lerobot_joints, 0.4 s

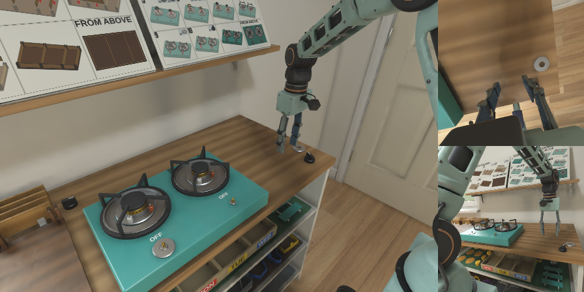R joints 18 29 -6 96 4 55 -26, 499 -193 853, 0 1 -100, 0 -100 -1, 60. Torso joints 231. Base. Camera 101 426 1291, 66 -53 -53, -64 -77 -2
{"j1.pos": 18.1, "j2.pos": 28.6, "j3.pos": -5.9, "j4.pos": 96.3, "j5.pos": 4.1, "j6.pos": 55.5, "j7.pos": -25.7, "grip.pos": 43, "t1.pos": 230.6, "forward.pos": 0.0, "left.pos": 0.0, "turn_left.pos": 0.0}

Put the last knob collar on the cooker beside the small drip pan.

{"j1.pos": 25.8, "j2.pos": 37.7, "j3.pos": -6.4, "j4.pos": 85.7, "j5.pos": 5.0, "j6.pos": 56.8, "j7.pos": -33.6, "grip.pos": 43, "t1.pos": 230.7, "forward.pos": 0.0, "left.pos": -0.1, "turn_left.pos": 0.0}
